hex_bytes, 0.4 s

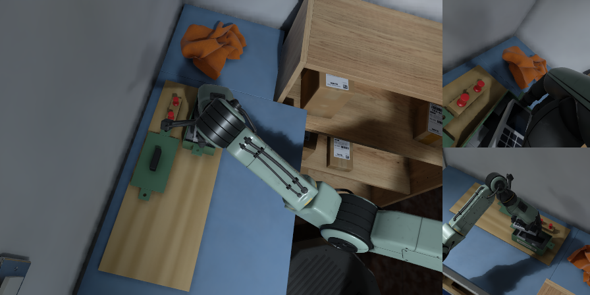R 58 713 384, 0 100 1, 8 -1 100, 72, tips 19 -5 149, 19 119 150, 8 54 75, -14 51 67. Camera 1684, 13 91 40, 99 -14 0

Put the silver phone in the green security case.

7C191E8397FC7F197F81D800800800800800800800800800800800800
